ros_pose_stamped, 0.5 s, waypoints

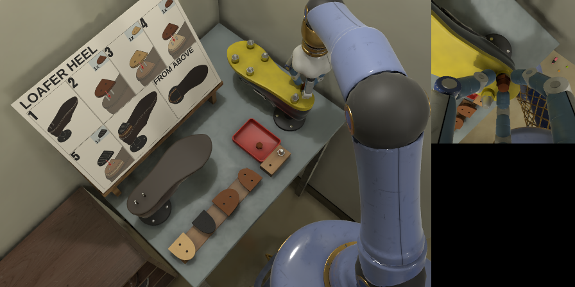R 429 -273 159, -1 0 -100, -99 -12 1, 23, tips 0 -19 147, 16 10 146, -17 10 147. Base. Camera 206 227 1008, 30 -26 -92, -74 -68 -5
pose: {position: {x: 0.4289, y: -0.2733, z: 0.1591}, orientation: {x: 0.748, y: -0.663, z: -0.004, w: 0.005}}
gripper: {position: 0.0225}
thumb: {thumb_x: 0.0000, thumb_y: -0.0191, thumb_z: 0.1467}
index: {index_x: 0.0165, index_y: 0.0098, index_z: 0.1462}
middle: {middle_x: -0.0169, middle_y: 0.0097, middle_z: 0.1467}
base: {forward: 0.0000, left: 0.0000, turn_left: 0.000}

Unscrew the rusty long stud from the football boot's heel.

pose: {position: {x: 0.4287, y: -0.2728, z: 0.1590}, orientation: {x: 0.749, y: -0.663, z: -0.004, w: 0.005}}
gripper: {position: 0.0100}
thumb: {thumb_x: 0.0000, thumb_y: -0.0112, thumb_z: 0.1468}
index: {index_x: 0.0113, index_y: 0.0071, index_z: 0.1463}
middle: {middle_x: -0.0100, middle_y: 0.0056, middle_z: 0.1469}
